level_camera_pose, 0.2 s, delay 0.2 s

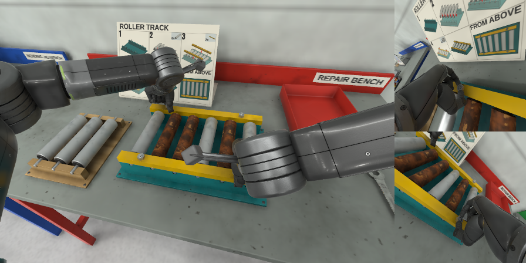R 85 387 241, 1 100 0, 16 0 99, 5, tips 19 32 107, 18 60 109, 7 45 63, -10 43 56, -22 42 51. L -116 392 510, 0 100 1, 49 0 -87, 5, tips 17 -32 106, 18 -60 107, 7 -45 63, -10 -43 56, -22 -42 51. Base. Camera 460, -2 71 71, 100 3 0
R521597310501600500516500599005t500500500i500500500m500500500r500500500l500500500 L471598377500600501549500413005t500500500i500500500m500500500r500500500l500500500 B500500500

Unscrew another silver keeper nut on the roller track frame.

R522597310500600500470500596000t499505498i502492496l501500501 L471598378500600500573500432000t501494497i501505498m500501501r500501500l501501501
